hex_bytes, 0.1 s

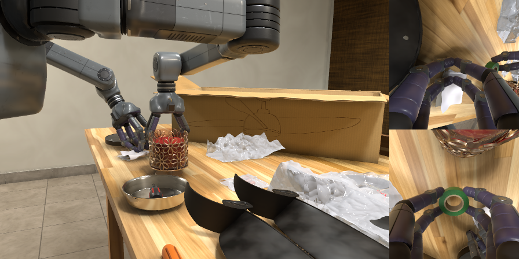R -90 246 1034, 0 100 -1, -96 0 -28, 35, tips 23 -27 175, 22 27 175, -22 31 175, -22 -32 175. L -186 270 1127, 54 80 -27, 67 -60 -43, 0, tips 22 6 176, 22 -7 176, -22 -8 175, -22 5 175. Camera 296, 0 18 98, 100 0 0

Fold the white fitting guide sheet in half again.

82A8357F47FE7FC8DADEF800800800800800800800800800800800800800800800800800800FFA800800800800800800800800800800800800
